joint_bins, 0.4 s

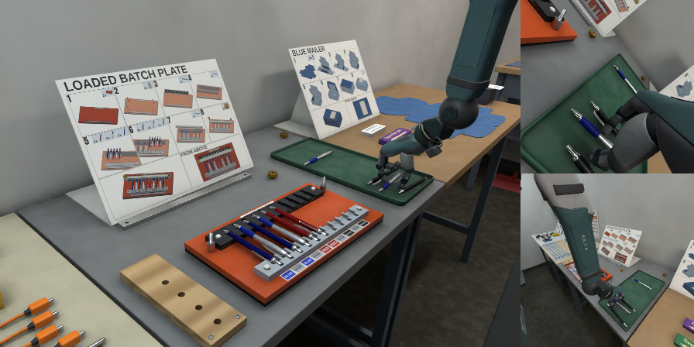R joints 99 44 133 -35 -12, -4 -429 19, -13 0 -99, 0 -100 0, 15, tips 15 26 125, 15 68 125, 6 44 74. Torso joints 727. Base. Camera 930 -78 460, -69 -58 -42, -66 75 5

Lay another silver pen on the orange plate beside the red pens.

128 128 128 128 128 0 129 132 128 128 125 128 128 128 128 128 128 128 128
